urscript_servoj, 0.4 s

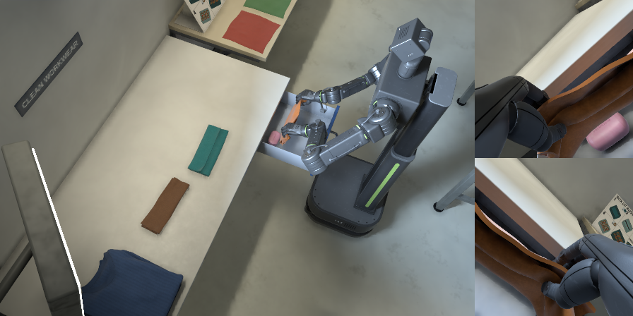R joints 5 22 -52 110 -32 -64 64, 443 -59 791, 34 0 -94, 94 0 34, 5, tips 13 33 103, 18 52 106, 3 51 106, -11 46 102, -23 46 91. L joints 55 44 -111 115 -17 -74 111, 444 141 791, 33 0 -94, -94 -1 -33, 5, tips 14 -34 102, 17 -52 105, 4 -51 105, -11 -47 102, -24 -47 92. Torso joints 759. Base. Camera 262 1352 2641, 17 -46 -87, -92 -39 3
servoj([0.0889, 0.3887, -0.9030, 1.9134, -0.5543, -1.1153, 1.1252]) # right
rq_move(239) # right
set_thumb([0.013, 0.033, 0.103]) # right
set_index([0.018, 0.052, 0.106]) # right
set_middle([0.003, 0.051, 0.106]) # right
set_ring([-0.011, 0.046, 0.102]) # right
set_little([-0.023, 0.046, 0.091]) # right
servoj([0.9554, 0.7720, -1.9417, 2.0040, -0.2993, -1.2911, 1.9355]) # left
rq_move(239) # left
set_thumb([0.014, -0.034, 0.102]) # left
set_index([0.017, -0.052, 0.105]) # left
set_middle([0.004, -0.051, 0.105]) # left
set_ring([-0.011, -0.047, 0.102]) # left
set_little([-0.024, -0.047, 0.092]) # left
set_torso([0.759])
set_base([0.000, 0.000, 0.0000])

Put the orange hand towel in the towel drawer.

servoj([0.0699, 0.3800, -0.9088, 1.8624, -0.5649, -1.0847, 1.1501]) # right
rq_move(255) # right
set_thumb([0.015, 0.049, 0.096]) # right
set_index([0.017, 0.039, 0.101]) # right
set_middle([0.004, 0.045, 0.103]) # right
set_ring([-0.011, 0.045, 0.102]) # right
servoj([0.9148, 0.7455, -1.9449, 1.9500, -0.3075, -1.2695, 1.9546]) # left
rq_move(255) # left
set_thumb([0.014, -0.047, 0.097]) # left
set_index([0.017, -0.040, 0.101]) # left
set_middle([0.003, -0.046, 0.103]) # left
set_ring([-0.011, -0.046, 0.102]) # left
set_base([0.000, 0.000, 0.0001])
